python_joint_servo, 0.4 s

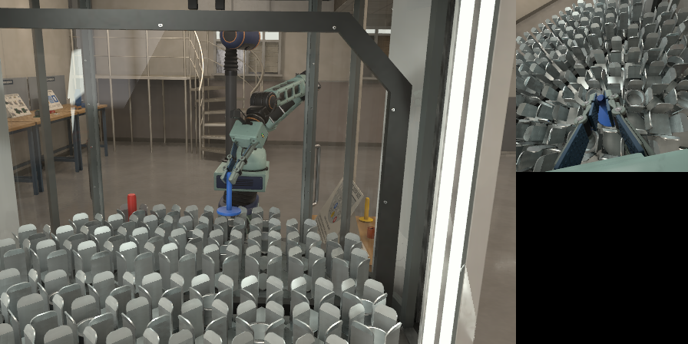R joints 32 50 -79 93 -127 -36 -4, 32 -676 461, -29 -64 -71, -91 42 0, 15. Torso joints 459. Base. Camera 214 -1937 779, -8 97 -23, 100 8 2
arm.servo_j([0.554, 0.875, -1.387, 1.625, -2.211, -0.620, -0.075])
arm.gripper.move(0.015)
torso.move(0.459)
base.move(0.000, 0.000, 0.000)

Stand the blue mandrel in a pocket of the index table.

arm.servo_j([0.564, 0.892, -1.314, 1.692, -2.150, -0.522, -0.123])
arm.gripper.move(0.001)
